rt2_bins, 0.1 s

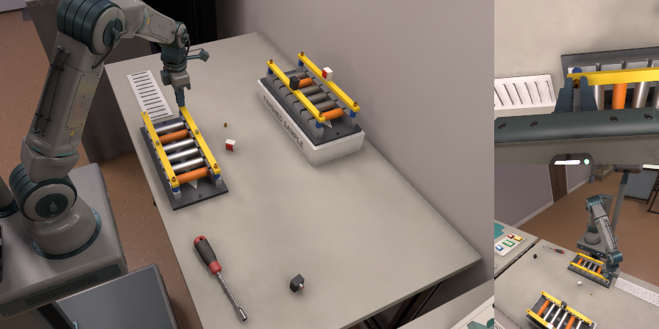R 457 294 96, -1 0 -100, 1 -100 0, 9. Base. Camera 234 -697 843, 29 63 -72, 91 -41 1

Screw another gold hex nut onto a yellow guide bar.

0 128 128 128 128 128 83 255 128 128 128
